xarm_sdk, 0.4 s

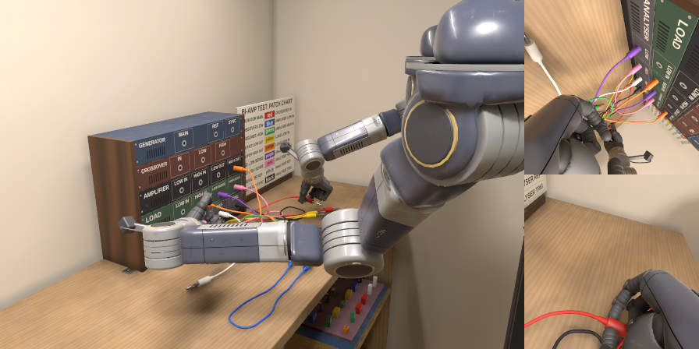R 402 -554 853, 33 -15 -93, -42 -91 0, 2, tips 18 34 106, 20 57 108, 7 46 62, -10 43 55, -22 42 50. L 517 -117 991, -4 -91 41, -13 41 90, 11, tips 18 -28 106, 17 -66 108, 7 -43 75, -10 -40 66, -21 -39 59. Base. Camera 150 662 1311, 30 -91 -28, -95 -31 -1
right.set_servo_cartesian([401.7, -553.6, 853.2, 179.9, -21.6, -24.7])
right.set_gripper_position(20)
right.move_thumb(17.8, 34.1, 106.0)
right.move_index(19.6, 57.2, 107.9)
right.move_middle(6.5, 45.5, 61.8)
right.move_ring(-10.2, 43.1, 55.3)
right.move_little(-22.0, 42.1, 50.4)
left.set_servo_cartesian([516.9, -116.8, 991.0, 65.4, -7.9, 1.0])
left.set_gripper_position(99)
left.move_thumb(17.5, -28.4, 106.4)
left.move_index(17.4, -65.9, 107.7)
left.move_middle(6.7, -43.4, 74.6)
left.move_ring(-9.7, -40.1, 65.9)
left.move_little(-20.9, -39.3, 59.1)
base.move(0.0, 0.0, 0.0)

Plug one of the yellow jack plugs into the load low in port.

right.set_servo_cartesian([388.4, -575.5, 852.8, 180.0, -21.4, -8.1])
right.set_gripper_position(2)
right.move_thumb(19.0, 39.7, 103.4)
right.move_index(20.4, 49.7, 103.7)
right.move_middle(6.5, 45.5, 62.7)
right.move_ring(-10.4, 43.3, 54.9)
right.move_little(-21.6, 42.1, 50.4)
left.set_servo_cartesian([517.0, -116.5, 991.0, 65.4, -7.9, 1.0])
left.set_gripper_position(102)
left.move_thumb(17.5, -28.0, 106.7)
left.move_index(17.1, -66.1, 107.7)
left.move_middle(6.6, -43.4, 74.7)
left.move_little(-21.4, -39.5, 58.8)
